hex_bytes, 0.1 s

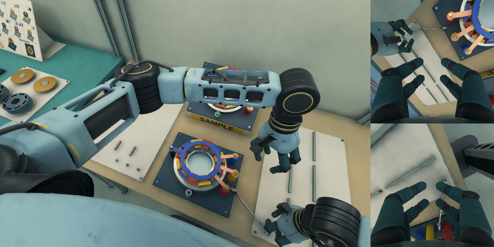R 271 594 36, -4 100 5, -79 0 -62, 16, tips 19 -18 129, 19 14 129, -19 14 129, -19 -14 129. L 232 448 179, 14 97 -21, -53 25 81, 30, tips 19 23 131, 19 -23 131, -19 -23 131, -19 23 131. Base. Camera 1531, 0 83 55, 100 0 0

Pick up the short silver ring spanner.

7E183D81180480C81AC31800800800800800800800800800800800800800800800800800800B9A800800800800800800800800800800800800800800800
